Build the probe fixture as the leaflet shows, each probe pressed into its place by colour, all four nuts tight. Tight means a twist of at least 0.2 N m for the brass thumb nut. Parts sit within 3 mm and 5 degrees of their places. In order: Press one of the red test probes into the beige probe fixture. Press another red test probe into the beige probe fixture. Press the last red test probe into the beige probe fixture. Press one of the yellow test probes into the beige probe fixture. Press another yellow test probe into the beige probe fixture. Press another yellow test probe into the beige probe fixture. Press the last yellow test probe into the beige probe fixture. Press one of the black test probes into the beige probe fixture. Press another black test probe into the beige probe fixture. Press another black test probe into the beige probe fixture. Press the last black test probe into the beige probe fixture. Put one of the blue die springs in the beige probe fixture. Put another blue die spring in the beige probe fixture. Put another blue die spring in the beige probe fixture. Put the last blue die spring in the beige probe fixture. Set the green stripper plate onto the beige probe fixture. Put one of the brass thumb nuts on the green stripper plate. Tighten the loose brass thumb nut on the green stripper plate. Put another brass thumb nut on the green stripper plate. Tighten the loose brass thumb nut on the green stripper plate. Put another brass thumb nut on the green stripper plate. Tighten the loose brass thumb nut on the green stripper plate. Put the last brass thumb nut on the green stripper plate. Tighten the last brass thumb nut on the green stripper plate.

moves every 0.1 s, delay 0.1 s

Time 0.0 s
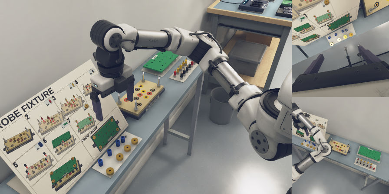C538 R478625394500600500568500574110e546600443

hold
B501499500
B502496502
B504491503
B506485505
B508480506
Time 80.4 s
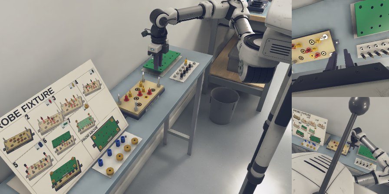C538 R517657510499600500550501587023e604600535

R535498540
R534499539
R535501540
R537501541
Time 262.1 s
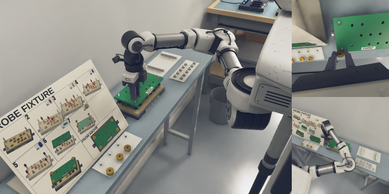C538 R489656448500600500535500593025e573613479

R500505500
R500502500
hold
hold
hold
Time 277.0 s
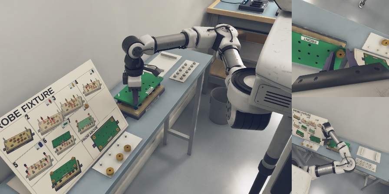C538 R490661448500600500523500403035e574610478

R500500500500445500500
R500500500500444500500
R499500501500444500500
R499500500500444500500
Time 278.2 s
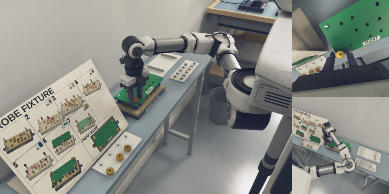C538 R489661448500600500552500585035e573616479

R501499500500446500500
R500500499500454500500
R500500499500466500500
R500500500500479500500
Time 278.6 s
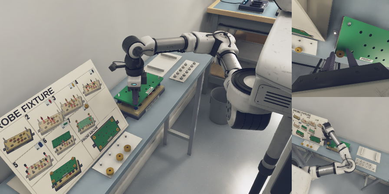C538 R489661448500600500491500600035e573616479

R500500500
R500500500500498500500
hold
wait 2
R500500500500500500484
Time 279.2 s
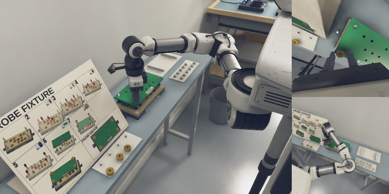C538 R489660448500600500483500598035e573616479

hold
hold
hold
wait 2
R500500500500505500500
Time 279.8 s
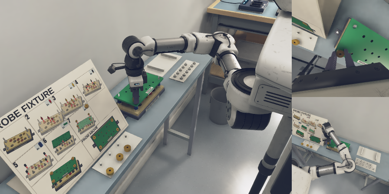C538 R489660448500600500483500598025e573616479

R500500500500513500500
R500501500500525500500
R500501500500539500500
R500501500500549500500
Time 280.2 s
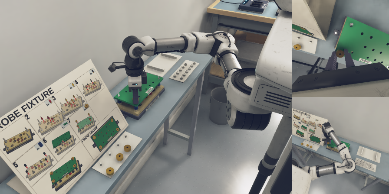C538 R489660448500600500507500600025e574614479

R500501500500554500500
R500501500500555500500
R500501501500556500500
R500501501500556500500
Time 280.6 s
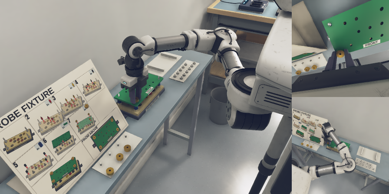C538 R489660448500600500574500568025e574610478

R500501501500556500500
R500501501500556500500
R500501502500556500500
R500501502500556500500
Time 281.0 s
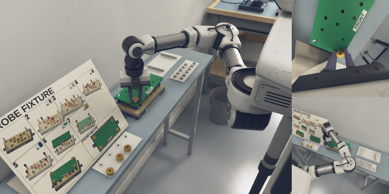C538 R489661448499600500600501496025e575605477

R501500501500556500500
R501500501500556500500
R501500501500556500500
R501500500500556499500
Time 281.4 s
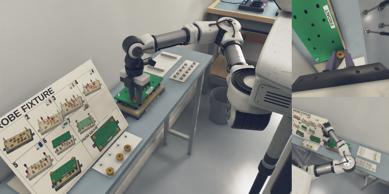C538 R489661448499600500567500426024e576599476

R500500500500556499500
R500500500500556500500
R500500500500556500500e500499500
R500500500500556500500
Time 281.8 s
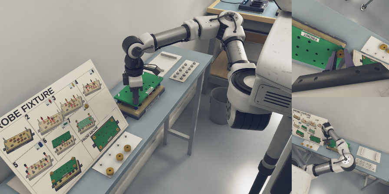C538 R489661448500600500495500400024e576594474

R500500500500555500500e499502501
R500500500500555500500e499504502
R500500500500556500500
R500500500500556500500e499497499
